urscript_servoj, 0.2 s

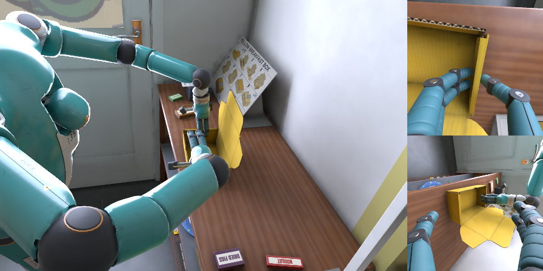R joints 74 72 -77 100 143 -40 -77, 471 -117 970, 8 82 -57, -2 57 82, 125, tips 0 -72 146, 12 71 147, -12 70 147. L joints 68 38 -58 68 68 -82 -50, 568 193 817, 7 0 -100, 0 100 0, 13, tips 0 16 145, 12 -13 147, -12 -15 146. Torso joints 486. Base. Camera 302 -723 1533, 23 76 -61, 97 -23 8
servoj([1.2879, 1.2498, -1.3512, 1.7481, 2.4878, -0.7011, -1.3393]) # right
rq_move(2) # right
set_thumb([0.000, -0.072, 0.146]) # right
set_index([0.012, 0.071, 0.147]) # right
set_middle([-0.012, 0.070, 0.147]) # right
servoj([1.1826, 0.6715, -1.0195, 1.1823, 1.1861, -1.4382, -0.8795]) # left
rq_move(229) # left
set_thumb([0.000, 0.016, 0.145]) # left
set_index([0.012, -0.013, 0.147]) # left
set_middle([-0.012, -0.015, 0.146]) # left
set_torso([0.486])
set_base([0.000, 0.000, 0.0000])

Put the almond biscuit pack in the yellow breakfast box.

set_thumb([0.000, -0.072, 0.145]) # right
set_index([0.012, 0.071, 0.146]) # right
rq_move(177) # left
set_thumb([0.000, 0.029, 0.145]) # left
set_index([0.012, -0.028, 0.146]) # left
set_middle([-0.012, -0.028, 0.146]) # left
